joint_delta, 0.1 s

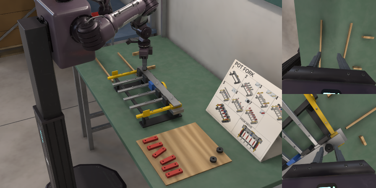R joints 105 -9 -131 79 -50 21 -144, 475 55 118, 0 0 -100, 58 81 0, 36. L joints 111 75 -128 112 -72 -2 30, 396 370 149, 0 0 -100, 100 -9 0, 54. Torso joints 858. Base. Camera -396 -1476 1084, 40 73 -55, 87 -50 -3

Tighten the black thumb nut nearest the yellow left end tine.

R499500500499500501501500 B500500500
